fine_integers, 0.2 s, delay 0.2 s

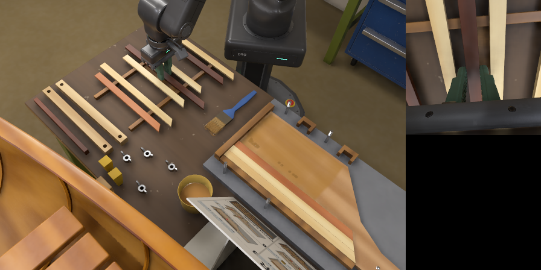R 342 -291 26, 0 0 -100, 81 -58 0, 18. Base. Camera 1040 -97 846, -52 -6 -85, -14 99 2
34205,-29057,2567,-27939,-14318,39,1783,0,0,0

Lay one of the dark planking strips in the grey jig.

35662,-27091,5546,-27991,-14334,19,0,-14,-12,-1
